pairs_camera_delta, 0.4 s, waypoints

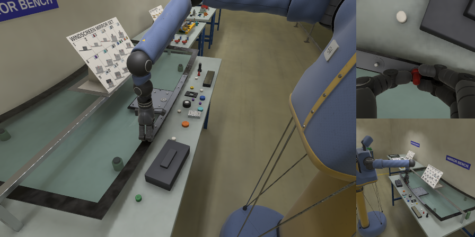R -136 82 923, 0 78 63, -11 62 -77, 9, tips 0 -18 158, 15 14 161, -15 13 160. Base. Camera 701, 0 -78 -63

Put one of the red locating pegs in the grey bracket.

position x=+0 y=+0 z=+0 rotation rx=+0.4 ry=-0.2 rz=+0.2 grip=+7 thumb thumb_x=+0 thumb_y=-4 thumb_z=+0 index index_x=+0 index_y=+4 index_z=+0 middle middle_x=+0 middle_y=+4 middle_z=+0 | base forward=+0 left=+0 turn_left=+0.0
